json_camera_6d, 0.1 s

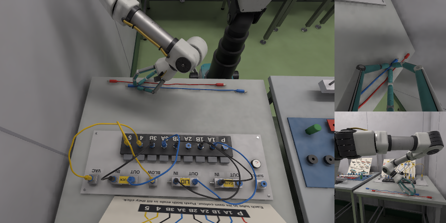R -122 -112 764, -71 28 65, -32 -95 5, 11, tips 0 -11 199, 11 6 199, -10 6 199. Base. Camera 654, -1 -43 -90
{"arm": {"position": [-0.122, -0.112, 0.764], "rotation": [-0.625, 0.172, -0.761, -0.321, -0.946, 0.050], "gripper": 0.011, "thumb": [0.000, -0.011, 0.199], "index": [0.011, 0.006, 0.199], "middle": [-0.010, 0.006, 0.199]}, "base": [0.000, 0.000, 0.000]}

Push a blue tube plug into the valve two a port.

{"arm": {"position": [-0.122, -0.113, 0.763], "rotation": [-0.627, 0.173, -0.760, -0.322, -0.946, 0.049], "gripper": 0.012, "thumb": [0.000, -0.012, 0.200], "index": [0.011, 0.007, 0.199], "middle": [-0.012, 0.007, 0.200]}, "base": [0.000, 0.000, 0.000]}
